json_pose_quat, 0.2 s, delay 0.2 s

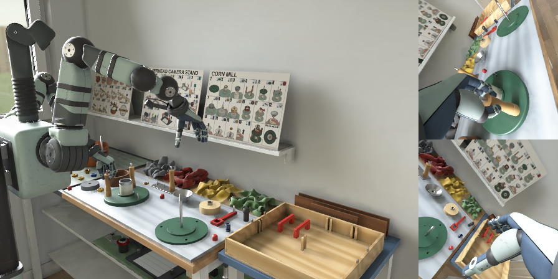R 369 -424 372, 0 0 -100, 100 0 0, 81, tips 13 -10 103, 18 89 104, 3 89 105, -11 90 102. L 376 105 120, 1 0 -100, -68 74 0, 14, tips 13 -25 104, 20 -50 105, 5 -54 105, -8 -36 47. Base. Camera -376 -1211 657, 70 66 -25, 68 -73 -1
{"right": {"position": [0.369, -0.424, 0.372], "rotation": [0.001, -0.707, -0.707, 0.000], "gripper": 0.081, "thumb": [0.013, -0.010, 0.103], "index": [0.018, 0.089, 0.104], "middle": [0.003, 0.089, 0.105], "ring": [-0.011, 0.090, 0.102]}, "left": {"position": [0.376, 0.105, 0.120], "rotation": [0.002, -0.363, 0.932, -0.002], "gripper": 0.014, "thumb": [0.013, -0.025, 0.104], "index": [0.020, -0.050, 0.105], "middle": [0.005, -0.054, 0.105], "ring": [-0.008, -0.036, 0.047]}, "base": [0.000, 0.000, 0.000]}

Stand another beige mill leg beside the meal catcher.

{"right": {"position": [0.368, -0.424, 0.372], "rotation": [0.002, -0.707, -0.707, 0.000]}, "left": {"position": [0.377, 0.107, 0.117], "gripper": 0.000, "thumb": [0.014, -0.041, 0.099], "index": [0.018, -0.041, 0.102], "middle": [0.005, -0.046, 0.102]}}
